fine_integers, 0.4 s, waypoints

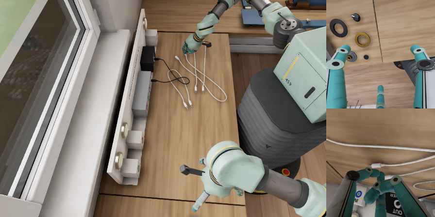R 351 -544 745, 29 -31 -90, 74 67 1, 6, tips 0 -11 140, -18 -10 95, -1 1 145. L 561 242 991, 0 0 -100, 0 -100 0, 142, tips 0 82 147, 71 -41 147, -71 -41 147. Base. Camera 716 338 1690, -11 -50 -86, -96 29 -4
35050,-54416,74489,11109,24875,-2410,607,0,-1121,14043,-1793,-1004,9503,-66,117,14465,56078,24186,99118,-31405,-6,25,14210,0,8201,14657,7109,-4105,14653,-7109,-4106,14653,0,0,0

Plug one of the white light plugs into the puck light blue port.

35014,-54458,75030,11457,24794,-2485,950,0,-1686,14585,157,96,13203,-1530,941,14684,56097,24248,99100,-31415,-7,11,14210,0,8202,14656,7109,-4105,14653,-7109,-4106,14653,5,9,9
